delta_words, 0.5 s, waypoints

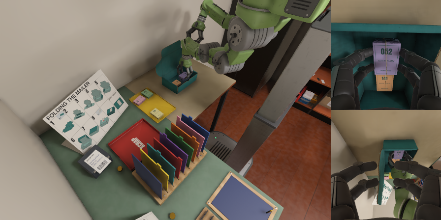R 204 669 1262, -35 86 -37, 73 0 -69, 28, tips 19 -22 130, 18 22 131, -18 22 130, -18 -22 131. L 147 851 1100, 0 100 -1, 72 -1 -70, 47, tips 19 32 147, 18 -31 146, -18 -31 146, -18 32 146. Base. Camera 1680, 0 76 65, 100 0 0

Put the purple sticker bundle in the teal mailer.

R up 1 tipaway 0 open 1t500500501i500500500m500500500r500500500 L left 1 down 4 near 1 tipaway 0 close 7t500499500i500502500m500502500r500498500 B501500500
